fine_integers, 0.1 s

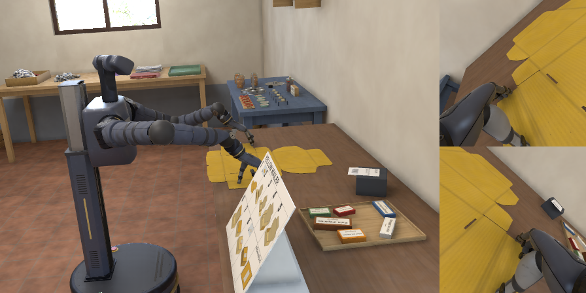R 645 -263 793, -1 0 -100, 100 0 -1, 72, tips 15 -12 123, 15 107 123, 6 44 75, -10 40 66, -21 39 59. L 643 227 795, 1 -2 -100, -100 1 -1, 96, tips 15 12 123, 21 -106 124, 4 -106 125, -13 -107 122, -28 -104 102. Base. Camera 444 -2010 1517, 4 95 -31, 100 -6 -6
64548,-26328,79314,-22187,-22125,71,7241,1492,-1224,12267,1508,10667,12331,609,4368,7455,-966,3991,6625,-2088,3934,5923,64299,22705,79530,22100,-22252,266,9600,1509,1244,12287,2109,-10570,12422,397,-10602,12504,-1254,-10689,12155,-2813,-10439,10221,0,0,0

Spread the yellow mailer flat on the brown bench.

61004,-26378,79097,-22146,-22096,144,7074,1522,-1186,12281,1610,10371,12429,610,4319,7434,-969,3994,6634,-2150,3936,5921,60747,22650,79514,22010,-22201,160,9600,1487,1230,12291,2111,-10565,12424,402,-10287,12542,-1256,-10691,12154,-2815,-10438,10222,3,0,0
